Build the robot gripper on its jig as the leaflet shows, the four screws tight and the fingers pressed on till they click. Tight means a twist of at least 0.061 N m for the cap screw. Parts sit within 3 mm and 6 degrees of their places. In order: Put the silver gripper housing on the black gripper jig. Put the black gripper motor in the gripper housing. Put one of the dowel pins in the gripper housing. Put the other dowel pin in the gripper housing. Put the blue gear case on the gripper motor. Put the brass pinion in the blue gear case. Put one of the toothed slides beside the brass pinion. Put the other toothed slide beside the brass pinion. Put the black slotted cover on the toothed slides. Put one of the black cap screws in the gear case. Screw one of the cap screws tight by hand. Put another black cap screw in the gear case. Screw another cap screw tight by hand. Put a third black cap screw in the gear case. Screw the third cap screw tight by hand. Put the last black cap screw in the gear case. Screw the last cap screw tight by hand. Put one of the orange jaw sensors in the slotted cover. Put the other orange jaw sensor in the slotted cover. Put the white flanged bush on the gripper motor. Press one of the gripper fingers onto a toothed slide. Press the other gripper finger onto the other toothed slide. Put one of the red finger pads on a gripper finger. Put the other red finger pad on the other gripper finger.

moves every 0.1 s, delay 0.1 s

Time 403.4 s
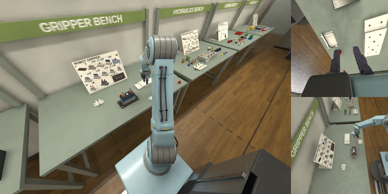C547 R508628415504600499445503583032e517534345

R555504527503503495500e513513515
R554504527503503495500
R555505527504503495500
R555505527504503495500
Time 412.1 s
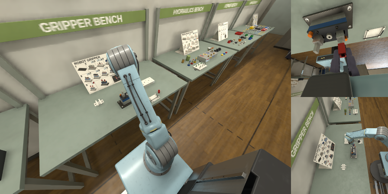C547 R469628400520595476579499562014e480542342

R500505500
R500505500
R500505500
R500506500
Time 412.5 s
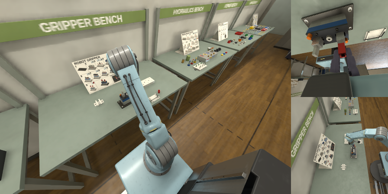C547 R469630400520595476579499562014e479542343

R500505500
R500503500
R500502500
R500502500
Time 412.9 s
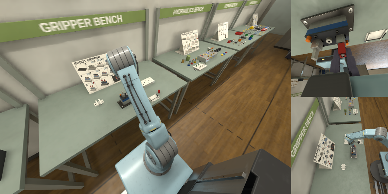C547 R469632400520595476579499562014e479543343

R500502500
hold
hold
R500501500499500500515
R500501500499500500508
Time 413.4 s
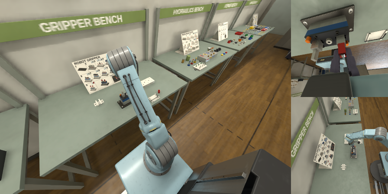C547 R469633400520595476579499562014e479543344

hold
hold
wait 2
R500499499
R499497499
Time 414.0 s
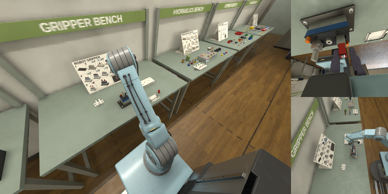C547 R469633400520595475579500562023e479544344

R498491501
R499486503
R504485504501501500500
R512489506502502500509e505496497
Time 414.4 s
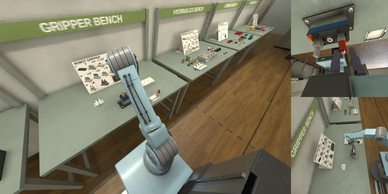C547 R469629401520595475579500562023e479543343

R526496511503504501500e509497501
R538502515504507501500
R547507518505510501500
R551511519507513502500
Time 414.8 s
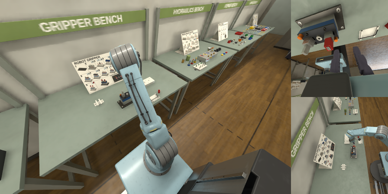C547 R479627405518596478582498557032e483541344

R552513519508514502500
R553513519509515502500
R551514519508516503500
R551515519508516504500
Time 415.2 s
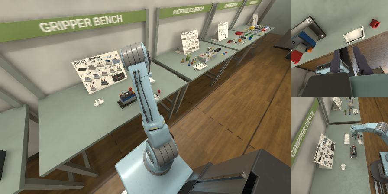C547 R502632413511598486592495538032e493541349

R550520518508515504500
R547525517507514503500
R538531514505512503500
R528534510504509502500
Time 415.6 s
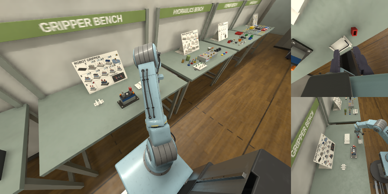C547 R523641421503600495599498515032e504545357

R516529506503505501500
R506521502501502501500
R501510500
R501503500
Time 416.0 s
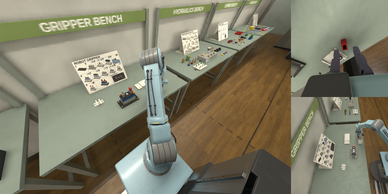C547 R531653424500600498600500506032e510552363

hold
hold
R499500500
hold
hold
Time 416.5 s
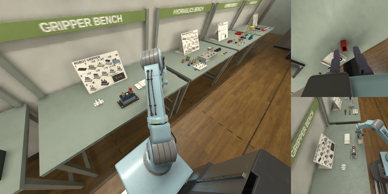C547 R532654424500600498600500506032e510552364

hold
R501506498501501500500
R502512497501502500500
R501515498
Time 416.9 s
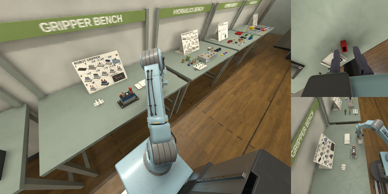C547 R532656423500600499600500505032e510552364

R500514499
R501510500
R502505500
hold
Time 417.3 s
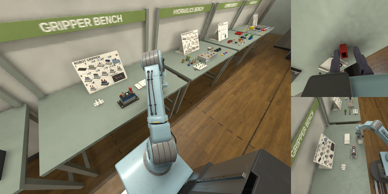C547 R532661423500600499600500505032e510555366

hold
R501499500500500500468
hold
R500500500
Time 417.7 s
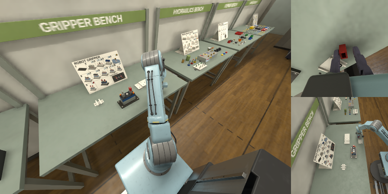C547 R533661423500600499600500505027e510555366

hold
hold
hold
hold
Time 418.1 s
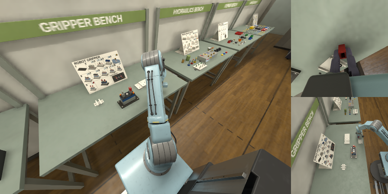C547 R533661423500600499600500505014e510555366

hold
R500492500
R499481500500499500500
R497467498500497500500e494483486
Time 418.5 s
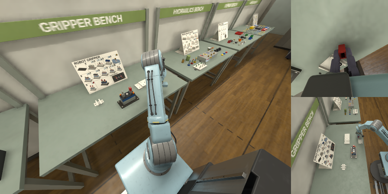C547 R533658423500600499600500505014e510554365

R492457497500494500500
R484451493500492500500
R476451489499491500500
R465459485499490500500
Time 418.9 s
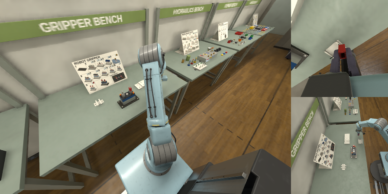C547 R527639421500600500599500514014e508545357

R457469482500489500500
R451478479500488500500
R448486478499488500500
R446491478499488500500
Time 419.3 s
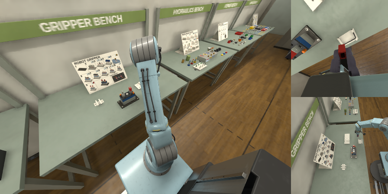C547 R508627413500600500595500531014e501534344

R446492477500487500500
R446492476500488500500
R446493477500488500500
R446494477500489500500
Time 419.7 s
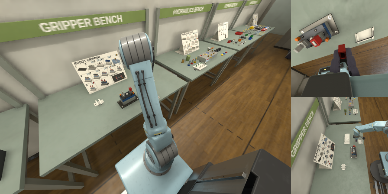C547 R484623403501600500588499548014e494530334

R446494477500490500500
R451497479500492500500
R457501482500494501500
R469505487e485503494
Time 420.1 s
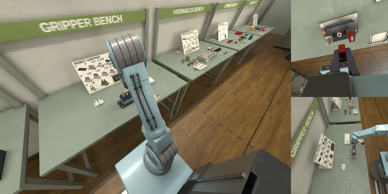C547 R462621393501600500580499560014e488529327

R481507492500498500500
R491506496
hold
hold
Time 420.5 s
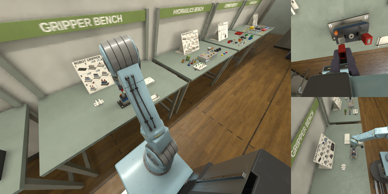C547 R455624390501600500579499562014e483530325

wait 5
R500502500
R500503500
R500503500499500500500
R501503499
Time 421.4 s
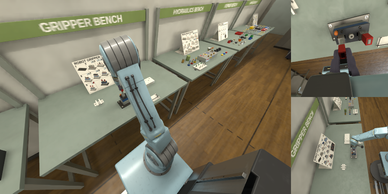C547 R455624390501600500579499562014e483530326

R500503500
R500503500
R500503500
R500504500
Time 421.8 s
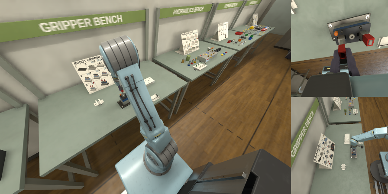C547 R455626390501600499579500562014e482530326

R500504500
R500505500
R501505500
R500506500
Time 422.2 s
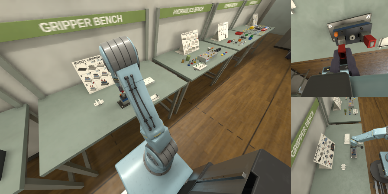C547 R455627390501600499579500562014e482531327

R500506500
R500506500
R500505500
R500505500
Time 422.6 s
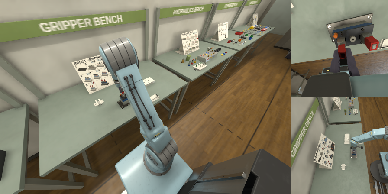C547 R455630390501600499579500562014e481532328

R500505500
R500505500
R500504500
R500503500
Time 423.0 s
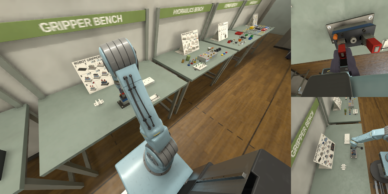C547 R455632390501600499579500562014e480532329

R500502500
hold
hold
R500501500500500500514
R500501500500500500508
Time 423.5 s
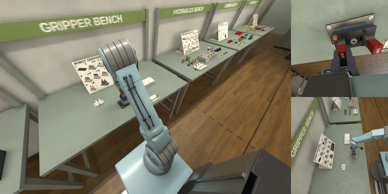C547 R455633390501600499579500562014e480533329

hold
hold
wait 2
R499499499
R499497499
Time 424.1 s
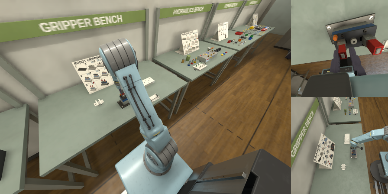C547 R455633390501600499579500562023e480533329

R499490499
R501481500500500500527
R509471499
R518464499
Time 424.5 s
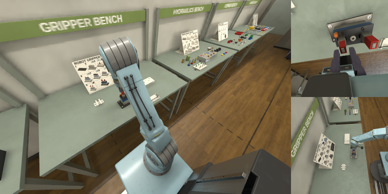C547 R455627390501600499579500562025e482531327

R527463498
R531468498
R526479498
R516491499
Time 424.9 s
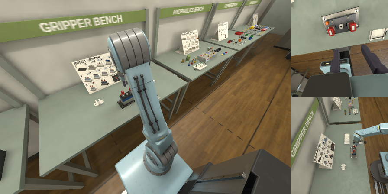C547 R467612389501600500579500562050e491525321

R507498500
hold
hold
R500500500
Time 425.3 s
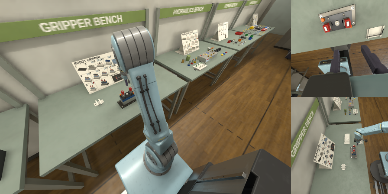C547 R470611389501600499579500562050e494523319

hold
hold
hold
hold
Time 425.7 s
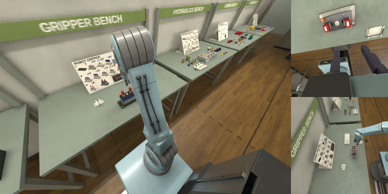C547 R470611389501600499579500562050e494523319

hold
hold
hold
hold
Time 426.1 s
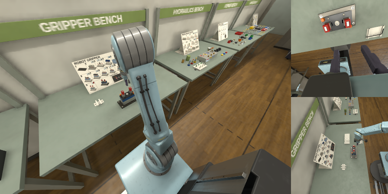C547 R470611389501600499579500562050e494523319

done
